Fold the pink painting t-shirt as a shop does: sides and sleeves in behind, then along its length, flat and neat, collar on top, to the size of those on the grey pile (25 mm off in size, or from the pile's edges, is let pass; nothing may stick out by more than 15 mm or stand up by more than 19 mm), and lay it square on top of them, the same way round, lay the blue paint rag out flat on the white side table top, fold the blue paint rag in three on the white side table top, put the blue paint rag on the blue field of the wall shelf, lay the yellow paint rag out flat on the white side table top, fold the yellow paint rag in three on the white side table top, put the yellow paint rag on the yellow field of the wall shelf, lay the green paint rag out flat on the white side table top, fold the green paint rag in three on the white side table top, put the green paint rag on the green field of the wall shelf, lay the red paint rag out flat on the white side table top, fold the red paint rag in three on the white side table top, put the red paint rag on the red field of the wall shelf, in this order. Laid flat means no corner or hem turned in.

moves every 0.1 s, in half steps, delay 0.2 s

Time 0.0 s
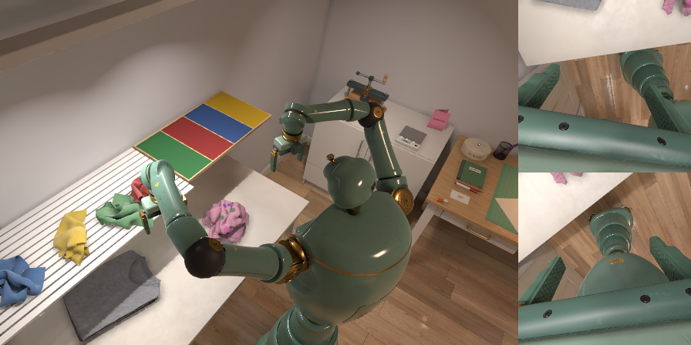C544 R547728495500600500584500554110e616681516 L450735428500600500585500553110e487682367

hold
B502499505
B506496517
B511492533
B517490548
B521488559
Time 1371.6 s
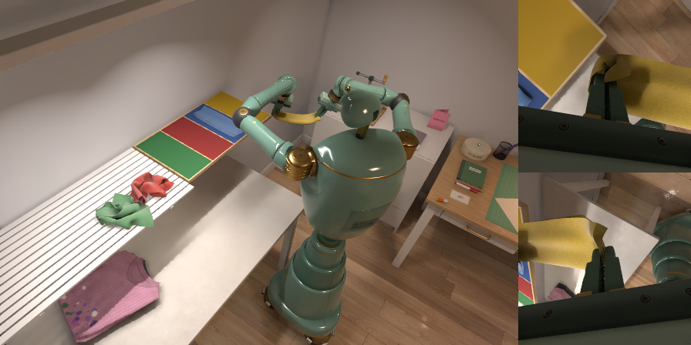C544 R594767629455589506589545497003e687735624 L542766635485594531597519487003e504730563

R424486503501516516500 L426490529507516512500
R424486503501516516500 L429490533508518514500
R425486504501514516500 L431488533510518513500
R423490505499514517500 L430490534509518511500
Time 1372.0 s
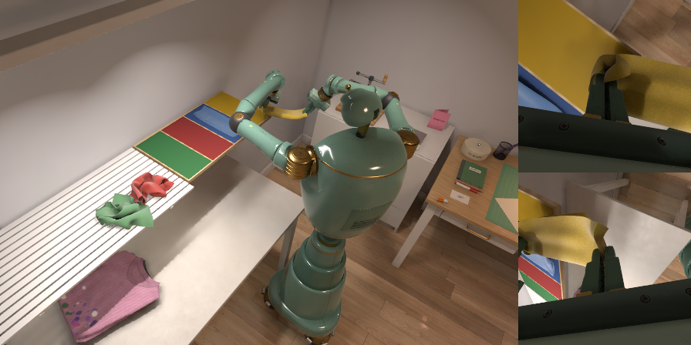C544 R579764629448585510584553488003e678735625 L528764641483591537594526478003e502733561

R423494505501514516500 L430494534507516512500
R423500508500514514500 L429498537507516512500
R424508510500514514500 L433502540510516513500
R424510514500514514500 L434504538510516513500
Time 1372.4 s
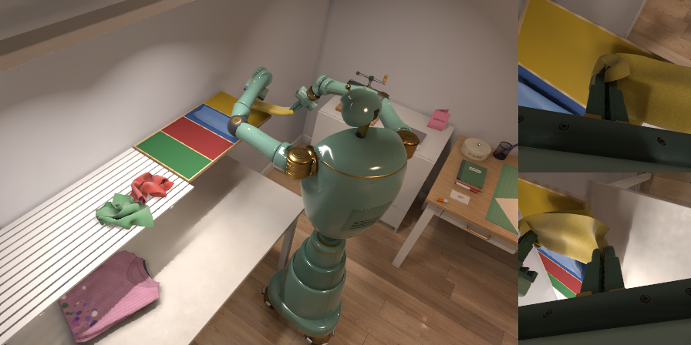C544 R560762630439578516575563478003e662737624 L510762650481587545587536466003e501737560

R422510515501514513500 L434504538507518512500
R422508515501514513500 L437506539507516512500
R425508516500514514500 L440508540509516511500
R428510517501514516500 L442510539509516511500
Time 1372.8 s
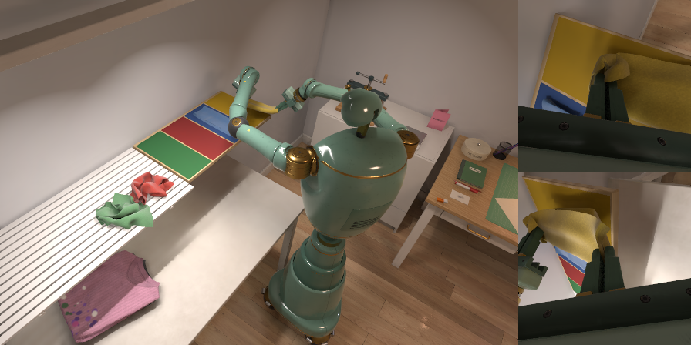C544 R544764633435573521567569471003e651739621 L497763657481584551580543458003e502739561

R430516516501512513500 L441512537509516511500
R438526515502510511500 L444520535508512509500
R450534517503506508500 L452528532507508507500
R467536516 L467532523
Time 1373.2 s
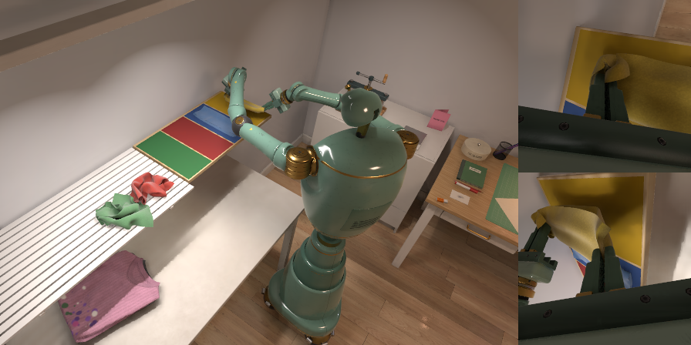C544 R528766637430566527556574464003e637742615 L484766666482580557571551452003e506740565

R484530512501502502500 L482526513
R496520505 L492514505
hold
hold
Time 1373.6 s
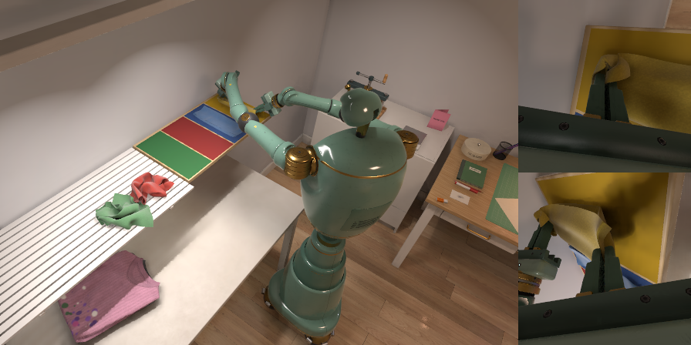C544 R519773641429564530552576463003e629746610 L476773671482578560568554450003e512739571

hold
R502512503497498495500 L506512501
R501524506493498493500 L507526503
R500526504492498491500 L503528501
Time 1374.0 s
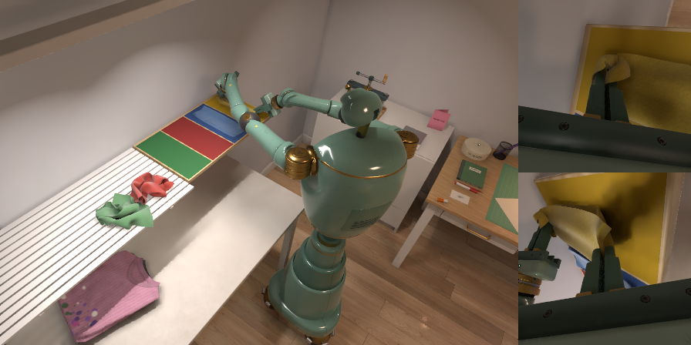C544 R519774641429563531552577463003e629747609 L476773671481578560568554451003e513739572

R500520500491496489500 L498522501500500500515
R502514499491498489500 L493510504503500505509
R503508498491498489500 L489498509505500511510
R502504499491498489500 L481496512508498516500
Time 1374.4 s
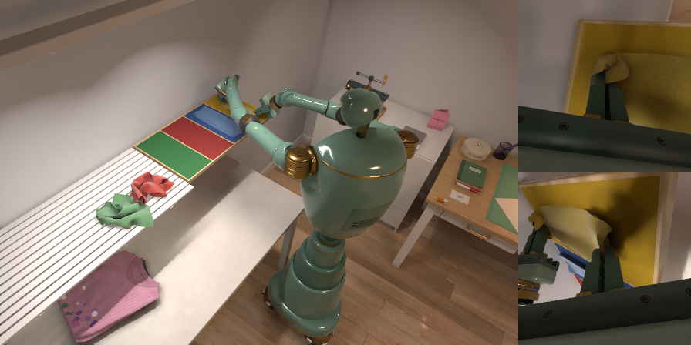C544 R519779642433569525558571459003e625746606 L476779672481578560568555451006e513742572

R500504496492498491500 L479498515509498518500
R498506489493496493500e481470484 L476500515510498520500
R502500496497498495509e491458494 L479500515511498517500
R510492505499502498500 L485504510506498510500
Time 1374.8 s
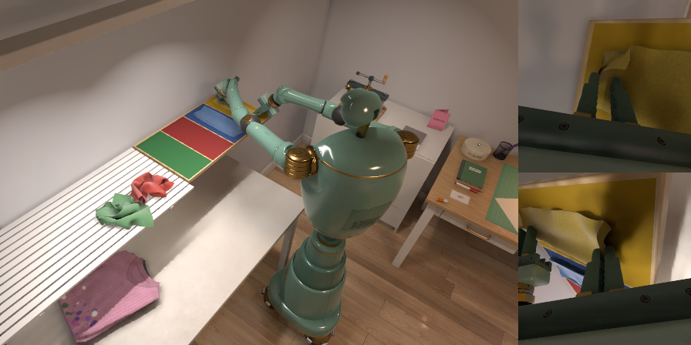C544 R519781640438576518564563455003e618741601 L472779675471571564561565455016e514744572

R515492498500502500505
R518498491500500500500e535488533
R522502486500500500497
R527504483
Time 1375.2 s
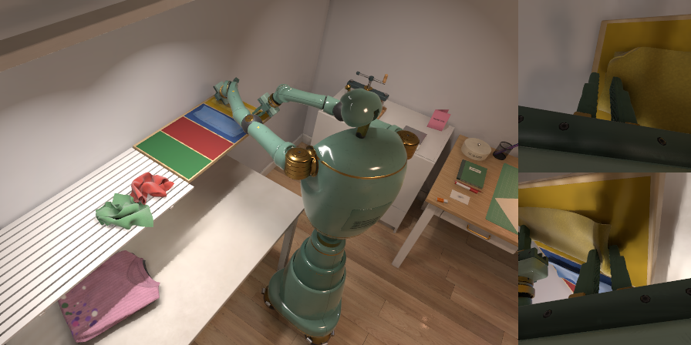C544 R521780640439577518564562455014e623737605 L469779676466566567557571458016e516744573

R531506481497500499497
R531504478
R531500478500498500507 L500502500
R528486480 L500486500500500500500
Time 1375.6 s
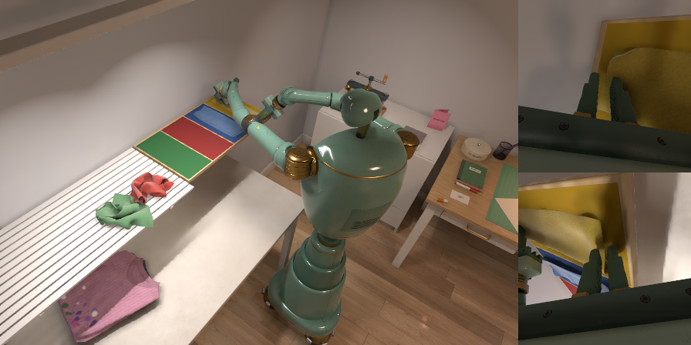C544 R527781636439577518564561454010e632734612 L469779677466566567557571458016e516744573

R524470482499500498505 L503464498500500500506
R521444485 L514438484
R521430485 L523428472
R514448489 L517450475
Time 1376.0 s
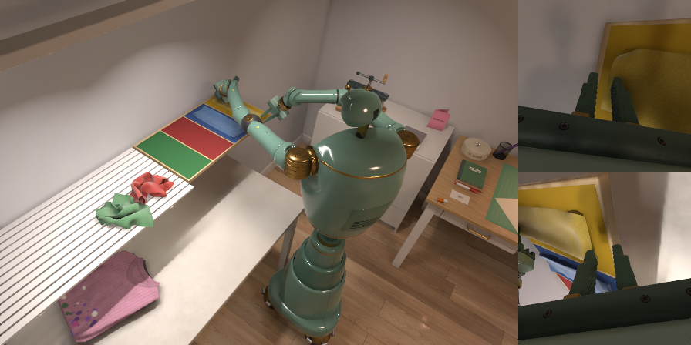C544 R533776633439577518565561455022e639728615 L470774677466566567557571458022e512742571

L508482490
hold
hold
R501498497
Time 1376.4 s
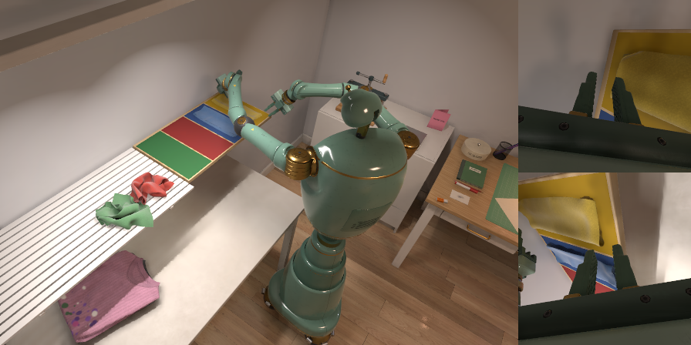C544 R535768631439577518565561455022e641724616 L473765672466566567557571459022e507742567

L502496496
hold
R500498500 L500496500
Re500500500 Le498500501
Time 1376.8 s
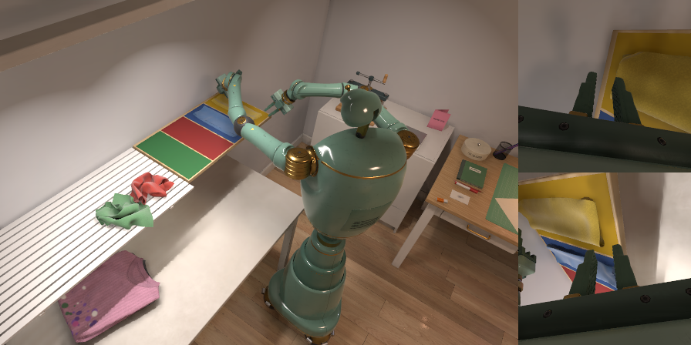C544 R535768631439578518565561454022e641724616 L473765673466566567557571458022e507742567

Re501506502 Le496508500
Re501512502 Le494516501
R500496500e501514502 Le495518503
Re501516502 Le495520503
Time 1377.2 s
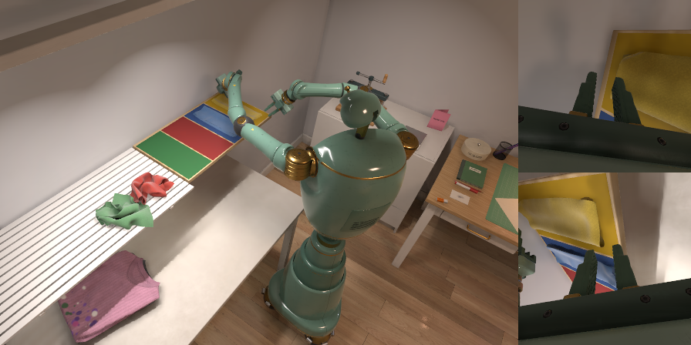C544 R535768631439577518565561454022e641726616 L473765673466566567557571458022e506743567

R502496499e501518502 Le496520505
Re499520503 Le496522505
Re499518503 Le496522505
Re498518501 Le497522507
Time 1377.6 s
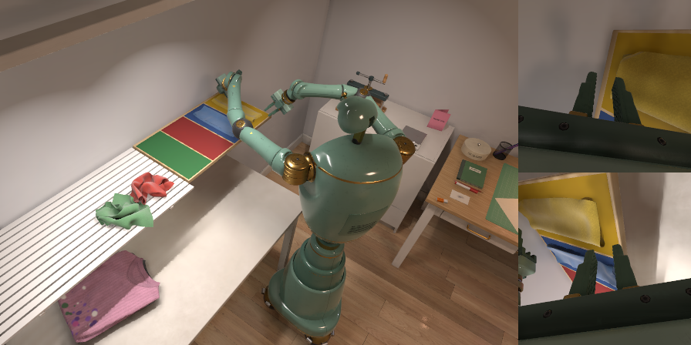C544 R535768631439578518565561454022e641729616 L472765673466566567557571458022e506747568

Re498516501 Le497520507
R499500498e498514501 L502498499e499516506
Re498512501 L502500499e499512503
R502502499e499510503 L502500499e499508503
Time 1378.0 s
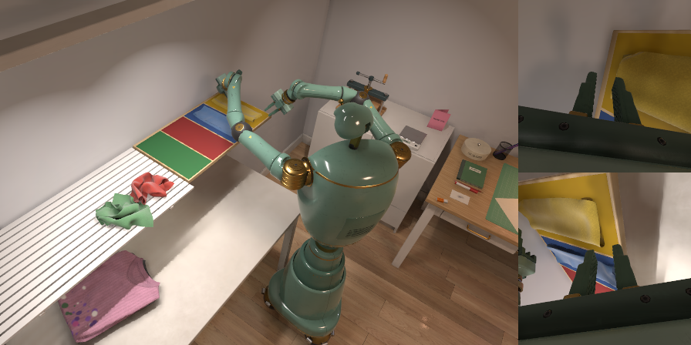C544 R535768631439578518565561454022e640733617 L473765673466566567557571458022e505752569

hold
hold
hold
hold
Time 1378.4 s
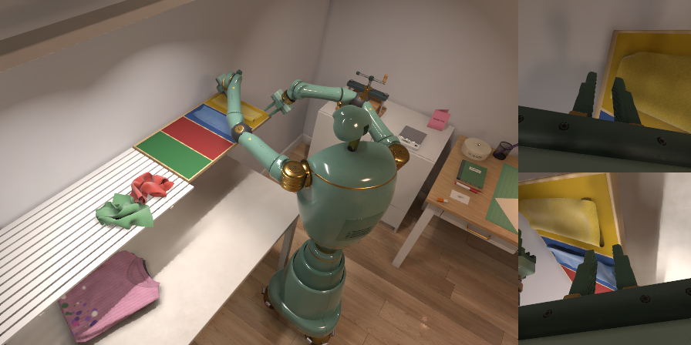C544 R535768631439578518565561455022e640734617 L473765673466566567557571458022e505753569

L519532500499504491478
L537562503500510481500
L527564509500508486500
R499498498 L506550517
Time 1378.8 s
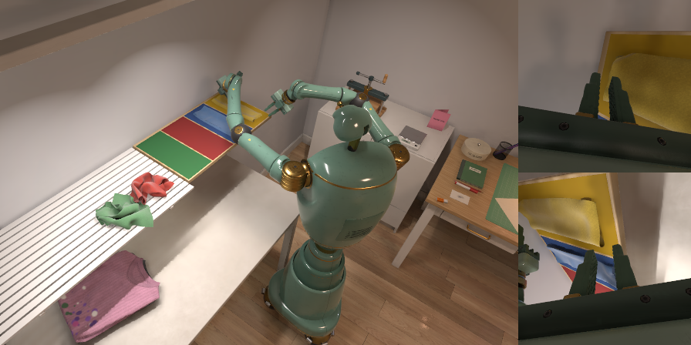C544 R535768631439577518565561455022e640734617 L476770673471568567559568457000e504755569

L498530527
L497514533
L494504532
L494500528
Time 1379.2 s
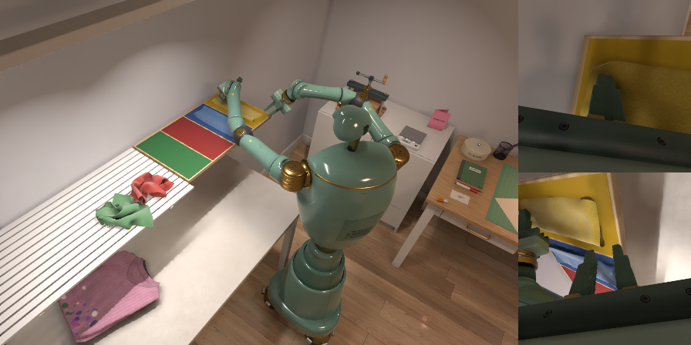C544 R535768631439578518565561454022e640734617 L477780678475569568561566455000e507760571

L498502515
L499506506
hold
L497502499
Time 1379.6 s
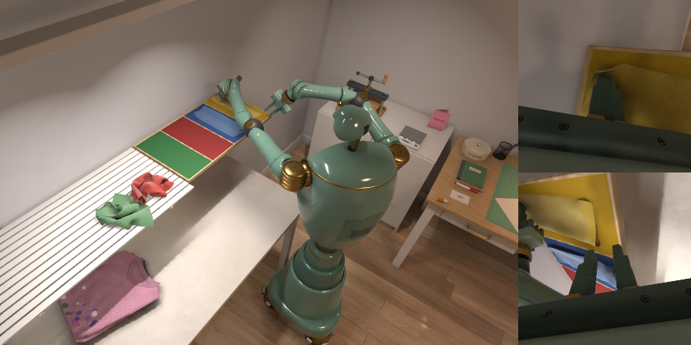C544 R535768631439577518565561454022e640734617 L476780683476569568561566455000e518754580

L498486501
L499468498500500500522
L503462489500500500500
L504466476
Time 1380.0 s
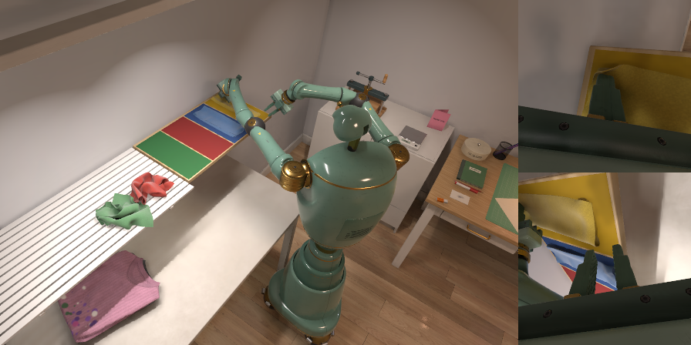C544 R535768631439578518565561454022e640734617 L476779683475569568561566456000e520752581

L500474469
L502474468
L505464459
L508458453
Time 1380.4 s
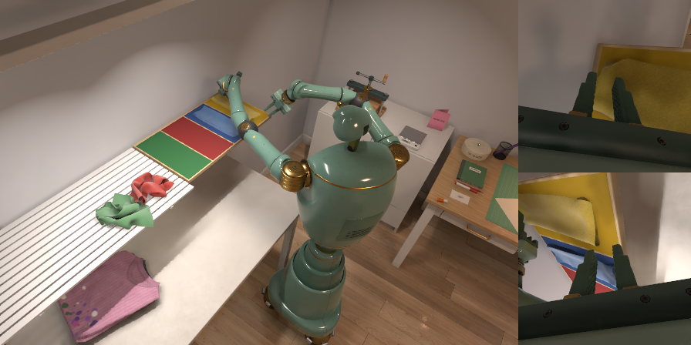C544 R534768631439578518565561455022e640734617 L476772678475569568561566456022e512754575

L506472468
hold
L500500500
hold
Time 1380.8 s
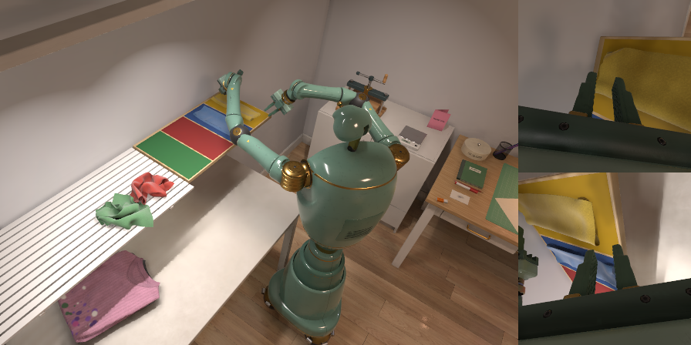C544 R535768631439577518565561455022e640734617 L477766671475569568561566456022e503755568

hold
hold
hold
L502498499
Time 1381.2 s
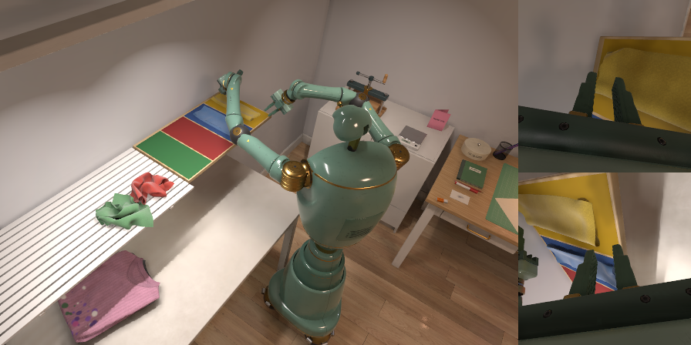C544 R535768631439578518565561454022e640734617 L477766671475569568561566455022e503755568

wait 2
R500500500501500502497 L500498500500500500503
R490504506502500503507 L500502504
R476508515505500504493 L503506508501500502489
R457512525507502507500 L501512513502498503500
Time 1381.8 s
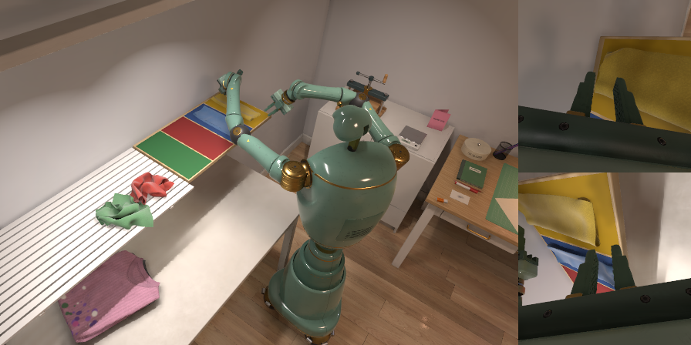C544 R534768632438577518564562455019e640735617 L477766672475569568561566455025e504755569

R443514533510502513496 L500516519502498503489
R436516537513502513500 L500516519
R439514538510502513500 L502514518502500503500
R451512528509502511500 L501512513
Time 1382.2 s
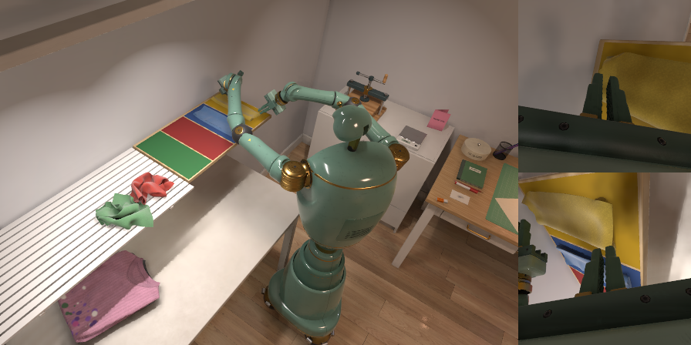C544 R522772639434571524559569459005e630741613 L477769675474568568560567457007e506756571

R465512519508502509495 L500512512501500502493
R478522514 L503522520
R487534510 L505536527
R493534507 L501536525
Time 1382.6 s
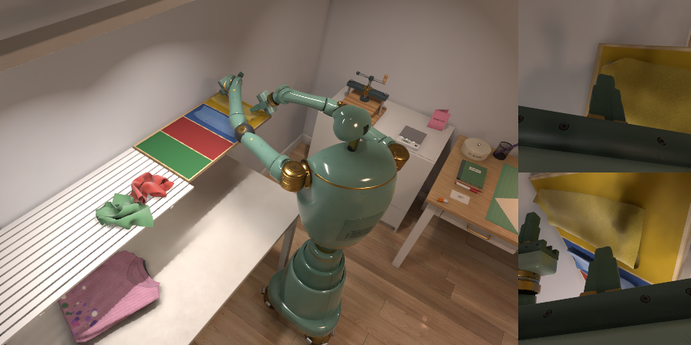C544 R514775643430566527555574461000e623746609 L477772678473567569559568457000e508756573

R497528502 L497528518
R505514492 L497514511
R511504488 L499504506
R514506489 L500500504
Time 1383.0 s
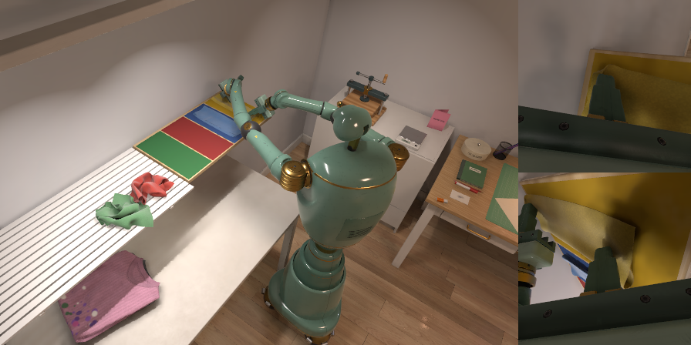C544 R513781644430565528554575461000e620751607 L477780683473567569559568457000e515756578

R514506489
R514506489
R515506486
R516506488e516486511
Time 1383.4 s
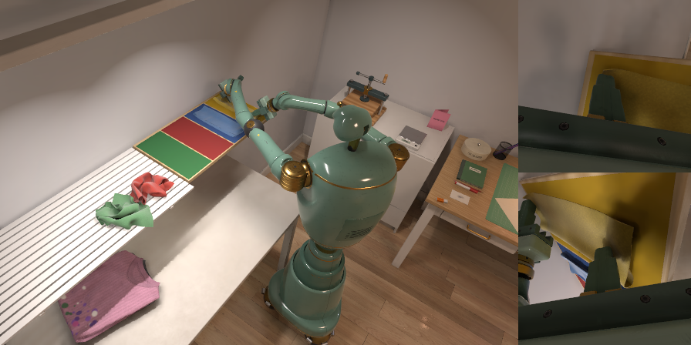C544 R515781642429565528554575462000e625749611 L477780684473567569559568457000e518755580

R514506489
R511504491 L500502500
L502506499
R502504499
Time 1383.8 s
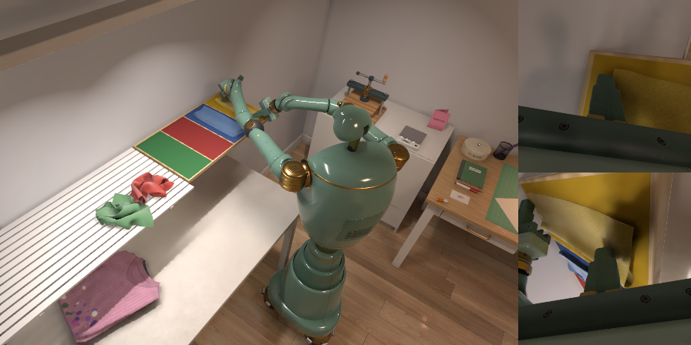C544 R518781640429565528554575462000e629746614 L477780684473567569559569457000e518755580

R502502499
R502490499
R503472498499500498514 L500498500
R516450492499500498511 L500482500
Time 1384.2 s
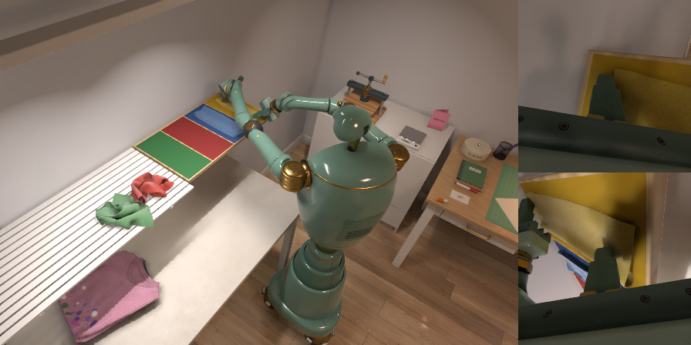C544 R518781640430565528554575462000e629746614 L477780684473567569559569457000e517756580

R532442487500500500512 L502462499500500500514
R535450485 L506456487500500500511
R533466484 L508458471
R525476484 L503466463e439512458
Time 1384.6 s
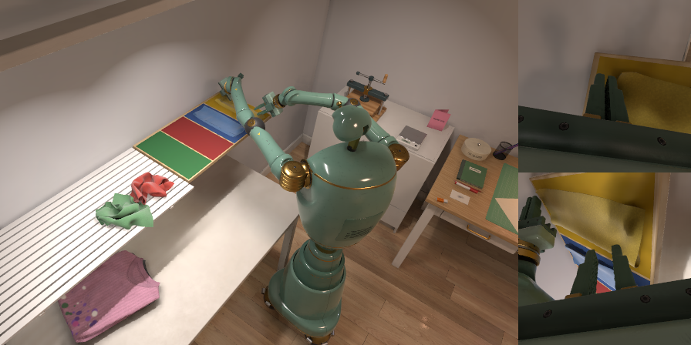C544 R524770638430565528554575462021e635739616 L478774683473567569559569457011e517753579

R520480487 L502472468500500500500
R515488493 L504486481
hold
hold
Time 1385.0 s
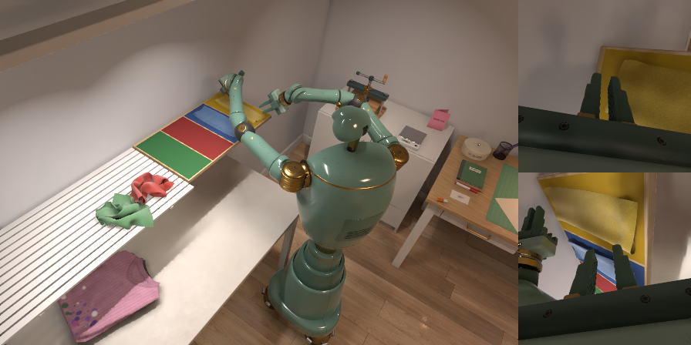C544 R528766635430565528554575462021e639736617 L478769677472567569559569457011e508755572

hold
L499498498
hold
R501494497 L502490499
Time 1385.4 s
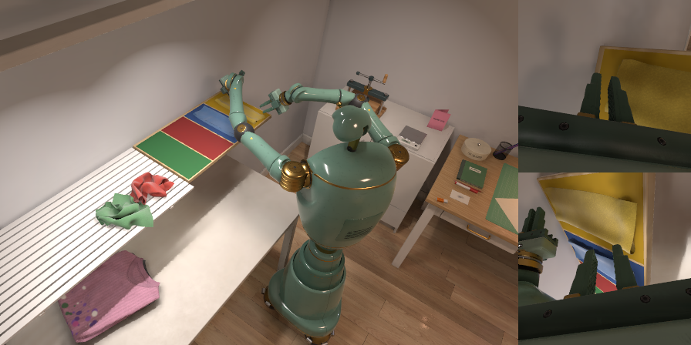C544 R528766635430565528554575462021e639736617 L478769677472567569559569457011e508755572

R500484496e498492497 L502480499e508490502
R500470496e498486497 L502470496e512482504
R502460496e498482497 L502460496e518470503
R503452498e497478495 L501452497e522458505
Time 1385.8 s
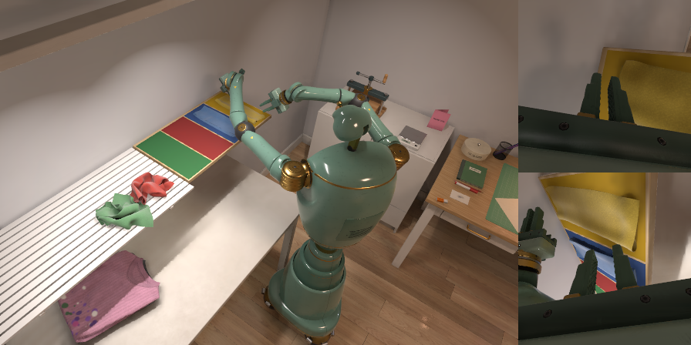C544 R528764635430565528554575462021e639735617 L478766677473567569559568457011e508754573

R502456499e496478493 L502456499e519456504
R500466500e497480495 L500466500e514464500
R500470500e498478497 L500470500e513468502
R500470500e500478496 L501470497e512470500
